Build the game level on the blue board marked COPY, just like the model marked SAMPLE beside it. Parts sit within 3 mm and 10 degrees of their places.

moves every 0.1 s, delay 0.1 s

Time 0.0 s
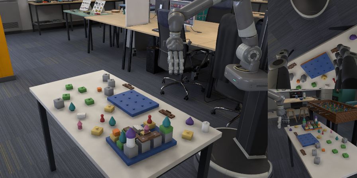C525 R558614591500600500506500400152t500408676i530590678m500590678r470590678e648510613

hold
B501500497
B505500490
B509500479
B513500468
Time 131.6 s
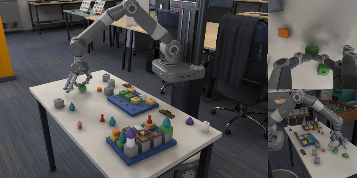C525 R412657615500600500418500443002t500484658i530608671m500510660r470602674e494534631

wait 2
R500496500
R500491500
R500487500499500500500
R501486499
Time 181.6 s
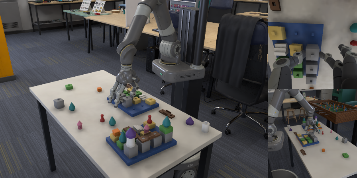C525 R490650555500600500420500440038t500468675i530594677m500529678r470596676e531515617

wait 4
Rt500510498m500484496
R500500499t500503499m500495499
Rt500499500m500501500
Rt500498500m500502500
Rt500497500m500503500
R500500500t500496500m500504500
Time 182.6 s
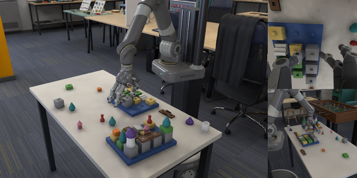C525 R490650555500600500420500440042t500466676i530594677m500531678r470596676e531515617

Rt500492500i500515492m500507500r500514493
Rt500494500i500519489m500506500r500517491
Ri500519488r500516490
Ri500515489m500502500r500514490
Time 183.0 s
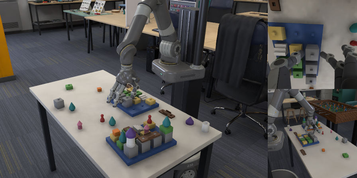C525 R490650555500600500420500440054t500460676i530606671m500537678r470607670e531515617

Ri500511492r500512490
Ri500508494r500509493
Ri500505496r500505496
hold
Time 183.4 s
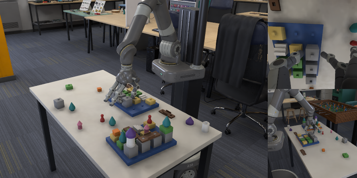C525 R490650555500600500420500440057t500459676i530622659m500539678r470622659e531515617

hold
R500495500
R500490501
R499484501
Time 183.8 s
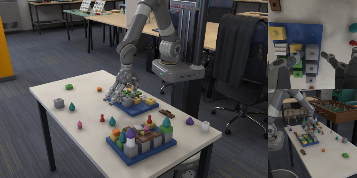C525 R490648555500600500420500440057t500458676i530624657m500539678r470625657e531515617

R496481500
R489480500
R480482500
R471489500
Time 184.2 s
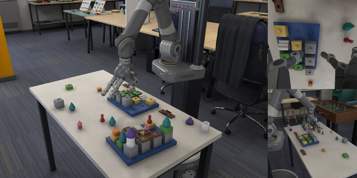C525 R486640555500600499420500440057t500458676i530624657m500539678r470624657e533513620

R465495501500499500500
R459499502500498500500
R456500503
R454500503500499500500
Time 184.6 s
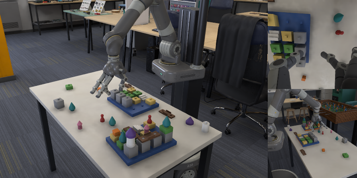C525 R470638556500600500421500439057t500458676i530624657m500539678r470624657e527516619

R454500503500498500500
R454501502
R455501501500498501500
R455501502500498501500
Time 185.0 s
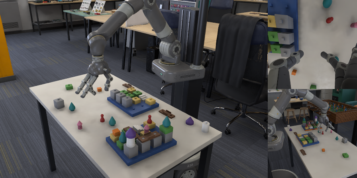C525 R449638557501600500422501437057t500458676i530624657m500539678r470624657e515523616

R454500503500498501500
R454500503
R455499504499499500500
R455498504499498500500
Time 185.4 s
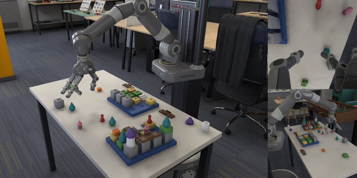C525 R429638558501600500424501435057t500458676i530624657m500539678r470624657e504532613

R453499504500498501500
R455500501500498501500
R457500501
R461500502500499501500
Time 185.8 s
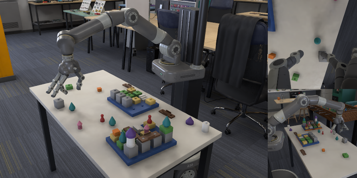C525 R409637559501600500426501432057t500458676i530624657m500539678r470624657e492546611

R465500502
R470503501
R475507501
R481511501
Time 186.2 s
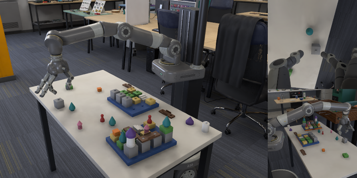C525 R394638560501600500427501432057t500458676i530624657m500539678r470624657e482565607

R487514501
R493514500
R497513499500499500500
R499508499
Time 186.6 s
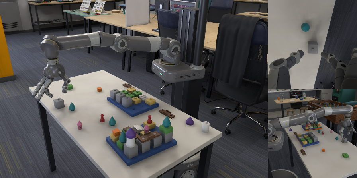C525 R390644560501600500427501432057t500458676i530624657m500539678r470624657e477583605

hold
R500500500
hold
hold
hold
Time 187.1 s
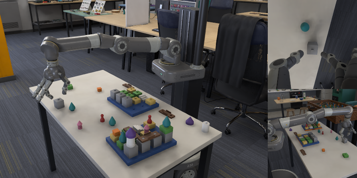C525 R389646560501600500428501431057t500458676i530624657m500539678r470624657e477585605

R500503500
R499507500
R499510500500501500500
R499512500
R500514500
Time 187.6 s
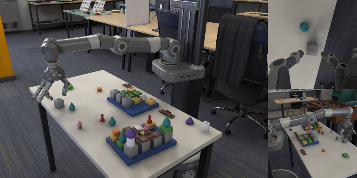C525 R389648560501600500427501432057t500458676i530624657m500539678r470624657e477586605

R499514500
R499511500
R499510501
R500506501
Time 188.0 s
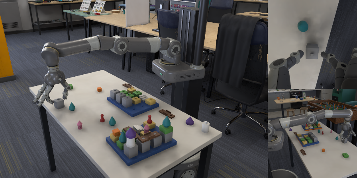C525 R389654560501600500427501432057t500458676i530624657m500539678r470624657e477586605

R500502500
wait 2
R500500500
hold
Rt500504500m500496500
Rm500495500
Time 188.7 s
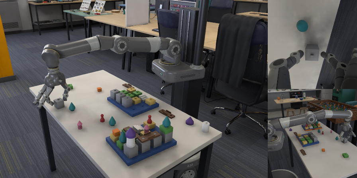C525 R389656560501600500427501432057t500458676i530624657m500539678r470624657e477585606

Rt500505500m500495500
Rt500504500m500495500
Rt500505500m500495500
Rm500495500
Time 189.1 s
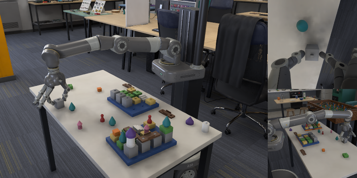C525 R389656560501600500427501432046t500463676i530624657m500533678r470624657e477585606

Rt500504500m500495500
Rt500500501m500499500
Rt500505499i500498502m500492498r500499501
Rt500510497i500493506m500484495r500495504
Rt500514496m500480493r500491508
Ri500492506
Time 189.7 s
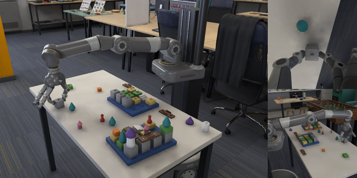C525 R389656560501600500427501432039t500466676i530622659m500529678r470623659e477585606

Rt500514496i500492506m500480493r500492506
Ri500492506m500480494r500492506
Ri500492505r500492505
R500499500i500492505r500493504
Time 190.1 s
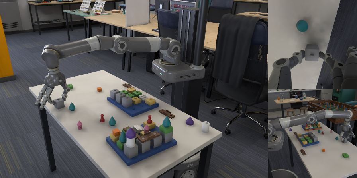C525 R389656560501600500427501432038t500467675i530612667m500528677r470612667e477585606

R501495500i500492505r500495503
R502490501499500500500i500492505r500494504
R504485502i500494503r500494503
R506481503i500497501r500496502
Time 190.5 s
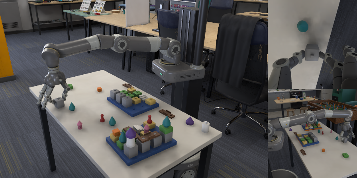C525 R389654560501600500427500432038t500467675i530602673m500529678r470605672e477582606

R510479504
R515477506i500497501r500497501
R521477509
R527477511500501500500i500496502r500497501
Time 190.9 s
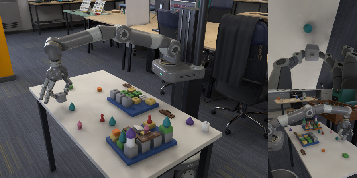C525 R394645562501600499427500432038t500467675i530598675m500529678r470600674e481567609

R532478512r500497501
R536479510
R540484504501501499500
R542488497501502499500
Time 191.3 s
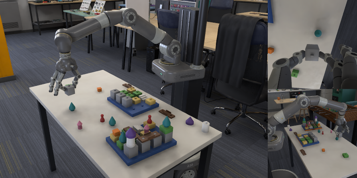C525 R407636567500600499426499432038t500467675i530595676m500529678r470595676e491544615

R543493492
R544496489500501499500
R544498487500502499500
R544498486
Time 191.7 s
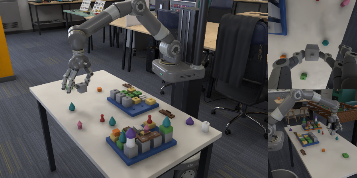C525 R426632564500600499425500434038t500467675i530594677m500529678r470595676e504531617

R543499486501501500500
R542499486500501500500
R543498486500501499500
R543498487500502499500
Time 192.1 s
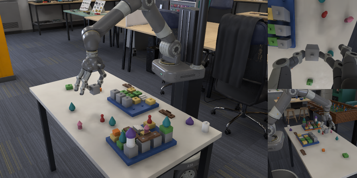C525 R446632558499600499423499436038t500467675i530594677m500528678r470595676e515523617

R543499487
R544500488500501499500
R544498489
R544496489501501500500
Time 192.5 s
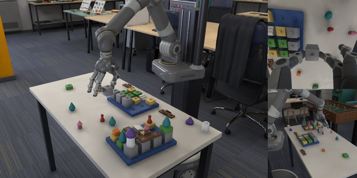C525 R465632552500600499422500438038t500467675i530594677m500528678r470595676e524518618

R544496488500502500500
R544498487
R542500487
R540503488
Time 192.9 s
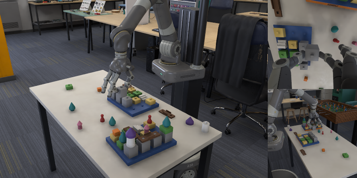C525 R485631547500600499421499439038t500467675i530594677m500528678r470595676e534514619

R531512490
R521521493
R510526497
R503524499500500499500
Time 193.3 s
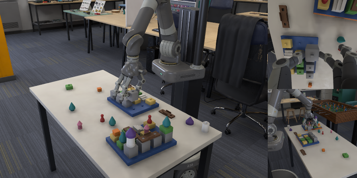C525 R498636543500600499421500439038t500467675i530594677m500528678r470595676e537513617

R500520501
R500517501
R500512500
R500508500
